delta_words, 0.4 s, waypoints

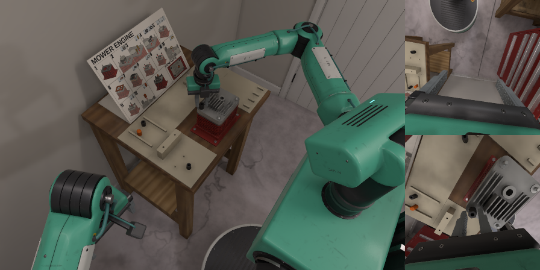R 32 813 684, 0 100 0, 99 0 16, 24. L -173 642 170, 0 100 0, -58 0 -82, 110. Base. Camera 971, 4 83 55, 100 -4 0

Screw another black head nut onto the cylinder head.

R left 3 up 13 away 26 ccw 23 open 7 L right 0 tipaway 0 B500500500
